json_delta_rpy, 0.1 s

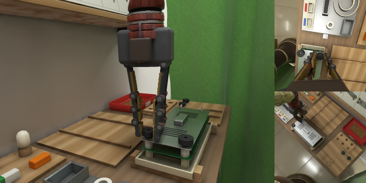R 626 -96 906, -1 0 -100, 89 -46 -1, 25. Camera 705 248 1056, -16 -96 -22, -98 18 -3

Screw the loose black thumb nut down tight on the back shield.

{"arm": {"rotation": {"roll": -0.4, "pitch": -0.2, "yaw": -13.1}, "grip": 0.17}}
